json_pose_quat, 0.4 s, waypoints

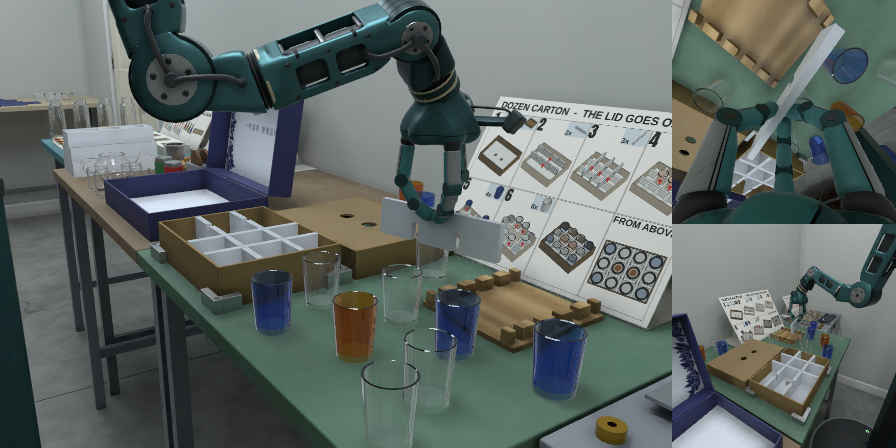R 423 -211 148, 1 0 -100, -100 3 -1, 9, tips 0 -16 153, 9 5 151, -9 5 150. Base. Camera -238 -671 363, 69 67 -28, 70 -72 0
{"arm": {"position": [0.423, -0.211, 0.148], "rotation": [0.001, -0.697, 0.717, -0.003], "gripper": 0.009, "thumb": [0.000, -0.016, 0.153], "index": [0.009, 0.005, 0.151], "middle": [-0.009, 0.005, 0.150]}, "base": [0.000, 0.000, 0.000]}

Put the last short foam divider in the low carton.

{"arm": {"position": [0.403, -0.076, 0.148], "rotation": [0.011, -0.845, 0.535, -0.003], "gripper": 0.000, "thumb": [0.000, -0.007, 0.148], "index": [0.003, 0.002, 0.147], "middle": [-0.003, 0.002, 0.147]}, "base": [0.000, 0.000, 0.001]}
